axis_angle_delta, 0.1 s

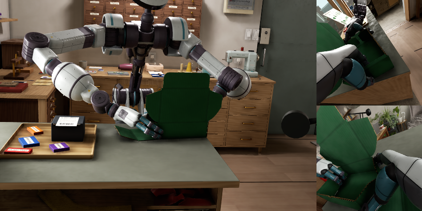R 746 -104 895, -5 88 -47, 100 6 0, 119, tips 21 -29 142, 29 145 144, 5 143 146. L 748 107 889, 0 0 -100, -2 100 0, 14, tips 22 -41 153, 30 -75 153, 6 -74 154. Base. Camera 2173 -510 1361, -93 27 -24, 27 96 6

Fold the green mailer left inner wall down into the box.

right position: -0.1 0.1 -0.1; rotation: -0.08 -0.08 0.99 0.4; thumb: 0.0 -0.1 0.0; index: 0.1 -0.4 0.2; middle: 0.0 0.0 0.0
left position: 0.0 0.1 0.0; rotation: -0.99 -0.11 0.08 0.1; gripper: 0.0; thumb: 0.1 -1.9 -0.6; index: 0.0 0.9 -0.3; middle: 0.1 0.5 -0.2
base: 0.0 0.0 0.0
